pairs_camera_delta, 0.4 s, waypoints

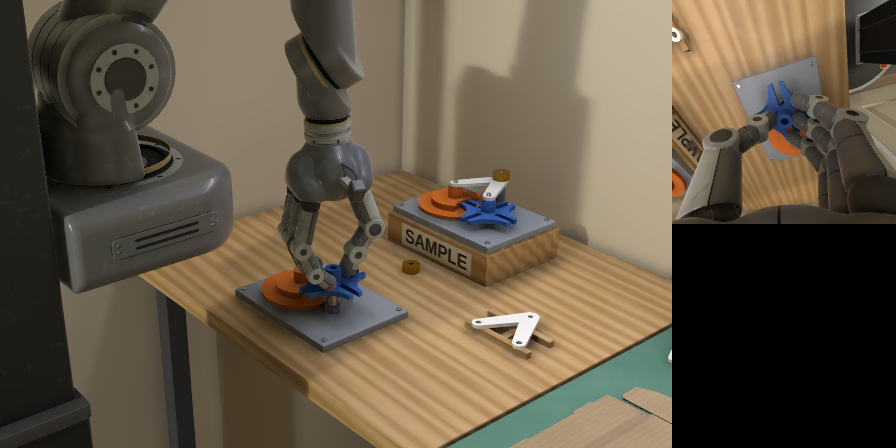R -4 53 1339, 4 92 40, -94 16 -29, 18, tips 0 -21 176, 30 17 178, 0 21 179, -30 16 178. Base. Camera 674, -1 -91 -41

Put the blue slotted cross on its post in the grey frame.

position x=-1 y=+2 z=+0 grip=-4 thumb thumb_x=+0 thumb_y=+1 thumb_z=+0 index index_x=+0 index_y=+0 index_z=+0 middle middle_x=+0 middle_y=-3 middle_z=-1 ring ring_x=+0 ring_y=+0 ring_z=+0 | base forward=+0 left=+0 turn_left=+0.0
